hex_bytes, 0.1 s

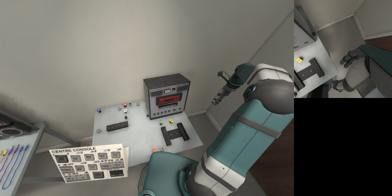R 459 532 408, -56 71 -42, 62 70 36, 50, tips 15 14 124, 21 79 125, 4 80 126. Base. Head 16 50. Camera 894, 0 77 64, 100 0 0

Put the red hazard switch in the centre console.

8987778FD83475276378E800800800800800800800800800800800800800800
